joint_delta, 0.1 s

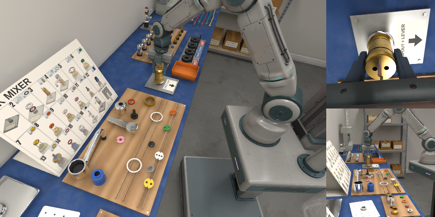R joints 28 36 -13 99 11 46 61, 475 -322 70, 0 0 -100, -95 30 0, 44. Torso joints 531. Camera 499 431 641, -6 -66 -75, -100 -1 9

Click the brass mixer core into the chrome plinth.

R500500500502501497499515
